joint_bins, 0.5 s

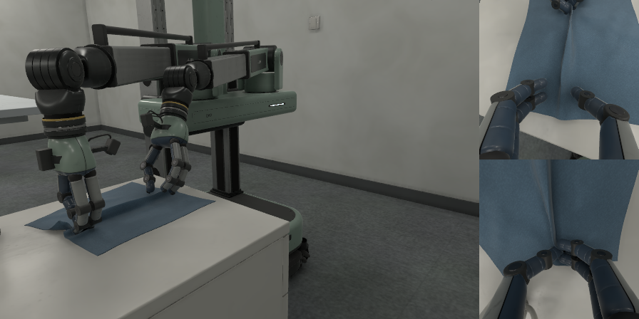R joints 57 88 252 1 -87 -62, 420 -733 615, 2 0 -100, 100 9 2, 0, tips 0 -6 142, 12 5 144, -12 6 144. L joints -65 86 258 -2 -53 76, 393 -561 627, 25 -47 -84, -96 -22 -17, 34, tips 0 26 145, 12 -25 147, -12 -25 147. Torso joints 377. Camera 968 -923 857, -67 70 -26, 73 69 -2

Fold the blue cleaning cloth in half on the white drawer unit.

128 128 128 128 128 128 0 128 128 128 128 128 128 128 128 128 130 128 128 132 119 125 69 128 128 128 128 128 128 128 128 128 128
